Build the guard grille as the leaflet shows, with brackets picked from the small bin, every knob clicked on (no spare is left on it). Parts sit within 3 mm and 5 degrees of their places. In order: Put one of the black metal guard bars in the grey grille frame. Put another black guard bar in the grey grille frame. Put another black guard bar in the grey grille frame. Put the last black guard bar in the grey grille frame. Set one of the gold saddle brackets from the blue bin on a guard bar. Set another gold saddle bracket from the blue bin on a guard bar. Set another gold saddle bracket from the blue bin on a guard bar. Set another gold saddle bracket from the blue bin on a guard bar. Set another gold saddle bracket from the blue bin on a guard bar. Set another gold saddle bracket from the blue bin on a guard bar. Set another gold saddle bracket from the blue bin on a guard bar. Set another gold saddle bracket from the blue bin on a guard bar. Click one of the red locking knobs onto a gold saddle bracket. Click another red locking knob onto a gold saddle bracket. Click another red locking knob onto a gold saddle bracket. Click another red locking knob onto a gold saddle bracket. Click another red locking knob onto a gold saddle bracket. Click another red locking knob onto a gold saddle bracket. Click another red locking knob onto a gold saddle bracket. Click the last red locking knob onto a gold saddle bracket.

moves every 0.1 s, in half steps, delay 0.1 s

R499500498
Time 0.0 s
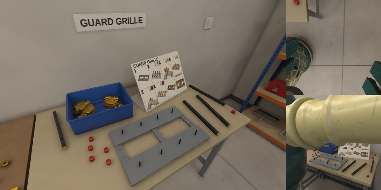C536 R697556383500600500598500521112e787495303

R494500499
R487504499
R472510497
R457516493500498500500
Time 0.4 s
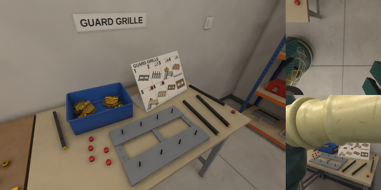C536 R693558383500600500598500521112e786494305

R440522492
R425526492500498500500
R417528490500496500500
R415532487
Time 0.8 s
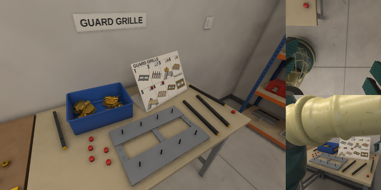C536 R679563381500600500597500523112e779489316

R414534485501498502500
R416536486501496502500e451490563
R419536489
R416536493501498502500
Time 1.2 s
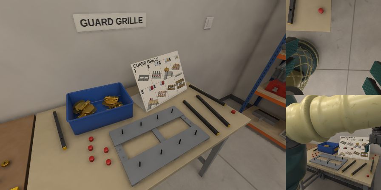C536 R661571378500600500597500525112e768486331

R416536493501496502500
R419534493
R428530492
R441524494501498502500
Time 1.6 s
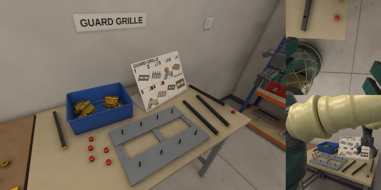C536 R644579377500600500596499527112e753483345

R458516494e468508528
R475506495
R488502496
hold
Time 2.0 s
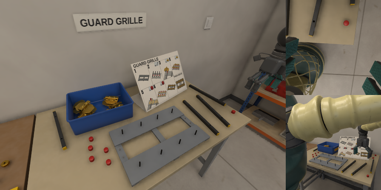C536 R637581376500600501596500527112e748484349

hold
R497498499
R493500497500498500500
R485504495
R472512494
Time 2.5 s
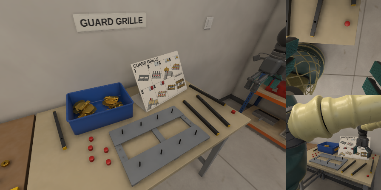C536 R636581375500600501596500528112e747484350

R458520494500498500500
R446526490
R435532485500496500500
R424536483498496501500
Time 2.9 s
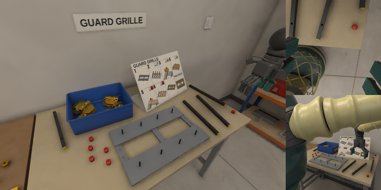C536 R627586374500600500596500529112e735485358

R420538483498496501500e421522547
R418542485500496500500
R420542483501496502500
R421538482501496502500
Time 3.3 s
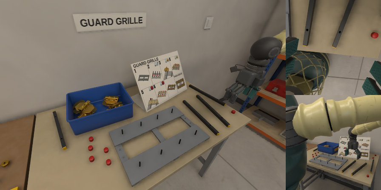C536 R609595370500600500595500532112e717489368

R426532482501496502500
R438526486501496502500e438524522
R455522489
R471514495498498501500
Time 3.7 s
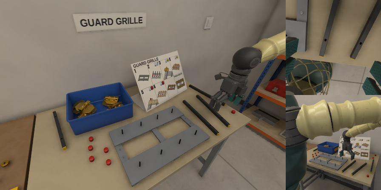C536 R595602367500600500594500535112e703494373

R483506497
R493504497
R497500499
hold
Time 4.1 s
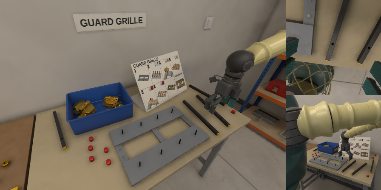C536 R592603366500600499593501536112e700494374

hold
R499502503500500500497
R498506508502500499489
R494512516
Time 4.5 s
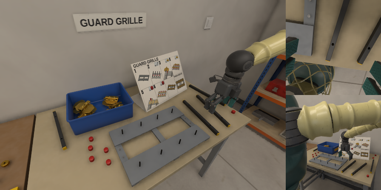C536 R591604367500600499593500536103e700495374

R488518522500500500484
R484524530
R482530538501500502479
R481534544
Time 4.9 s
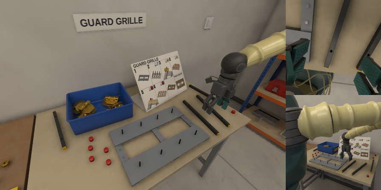C536 R589608373500600499593500536084e696498375

R479536548502500499479
R478534546e471528507
R479532540503500501489
R485536529
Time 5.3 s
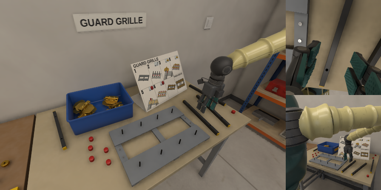C536 R584616382500600500593500536051e690504376

R493540522501500502497
R497540514
R498534508
R501524502
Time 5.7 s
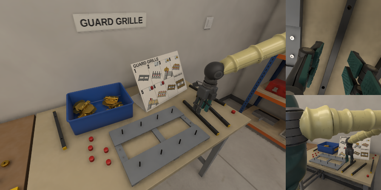C536 R583625387500600500593500536045e688509377

R502516499
hold
hold
hold
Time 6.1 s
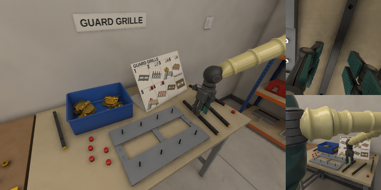C536 R583627387500600500593500536045e687510377

hold
hold
hold
hold
R500500500
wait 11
R500502500
R500504500500500500503
R500508500500500500503
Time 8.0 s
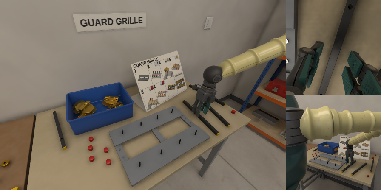C536 R583627387499600500593500536046e687510377

R500510500499500498496
R500514500
R500518500500500500493
R502518499
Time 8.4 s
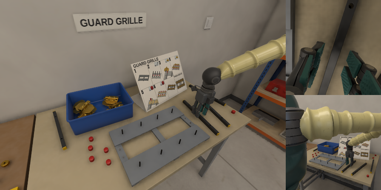C536 R583631387500600500593500536040e686512377

R502516499
R501510497
R499506498
R500502500
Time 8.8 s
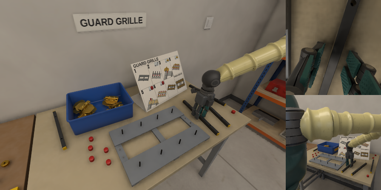C536 R583633387500600500593500536040e686513377

hold
hold
hold
R500498500500502500460
hold
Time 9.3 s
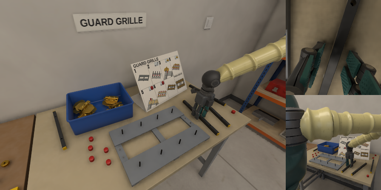C536 R583633387500600500594500535038e686513377

hold
hold
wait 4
R498494501
R498486501
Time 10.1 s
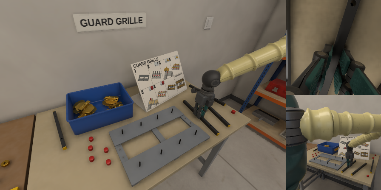C536 R583633387500600500594500535015e686513377

R498468501e509486499
R498450501
R497434499
R495426496
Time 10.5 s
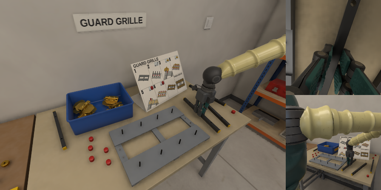C536 R583625388500600500594500535015e688508377

R489426491
R479434478499498498500
R466450467499496498500e481478500
R455466458500496500500
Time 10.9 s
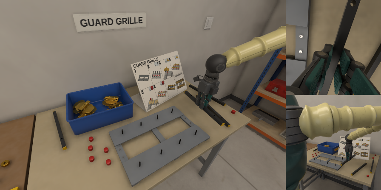C536 R580610384500600500593500536015e687500377

R450484449500496500500
R440486446500494500500
R436492439500494500500
R432492440500496500500
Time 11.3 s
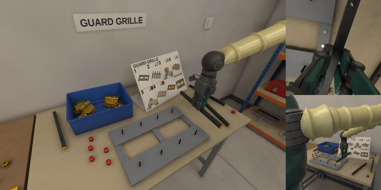C536 R566606371500600500592500540015e675498378

R432492440500496500500
R432492440500494500500e431506500
R433492439
R438492438499496503500
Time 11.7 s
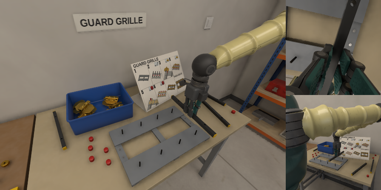C536 R553605360501600500591499542015e660499377

R438494435499494503500
R438492438500494500500
R438494438500494500500
R438494442
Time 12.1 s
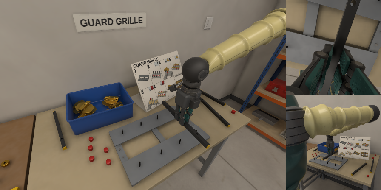C536 R540604347500600500589500546015e644499375

R446494451500496500500
R459492463500496500500
R472494475
R484496487
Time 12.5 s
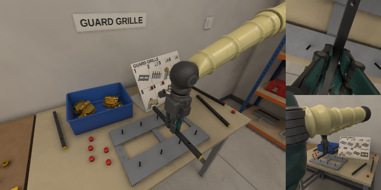C536 R529603337500600500588500548015e634499373

R493496493
hold
hold
hold
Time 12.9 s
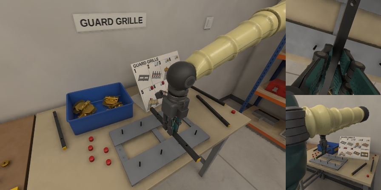C536 R528602336500600500588500548015e633499372

R497502502
R492506505
R484510508
R476514514
R464518519
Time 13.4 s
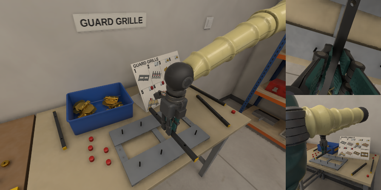C536 R525604337500600500588500548015e630502372

R457522521
R454526521
R455528522
R457528521
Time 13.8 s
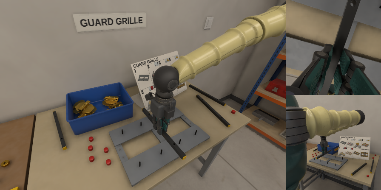C536 R516610342501600500588500548015e622507369

R463528517
R476528511
R489526505
R497520499
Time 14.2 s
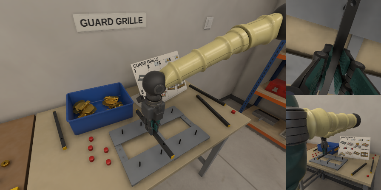C536 R509617345500600500588500548015e617512367

R502512499
hold
hold
R500498500
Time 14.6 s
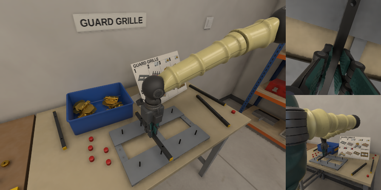C536 R509619345500600500588500548015e617513367

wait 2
R500500500
R500502500
R499504498500498500500
R499506498
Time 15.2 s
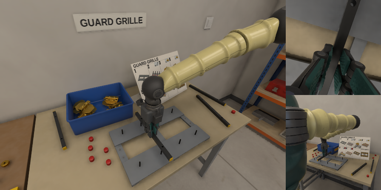C536 R509620345500600500587500549015e617514367

R499508498
R499510498
R500510500
R500510500
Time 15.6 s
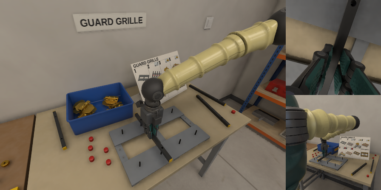C536 R509622345500600500587500549015e617515366

R500510500
R500510500
R500510500
R500510500
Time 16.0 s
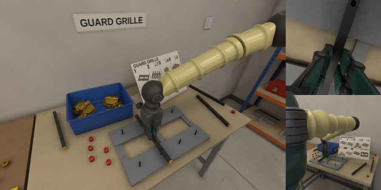C536 R509625345500600500587500549015e616517366

R499508498
R501508497
R502508499
R502510499
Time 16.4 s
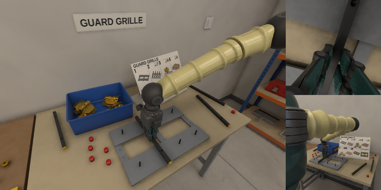C536 R509627345500600500587500549015e616518366

R500510500
R500510500
R500510500
R500508500
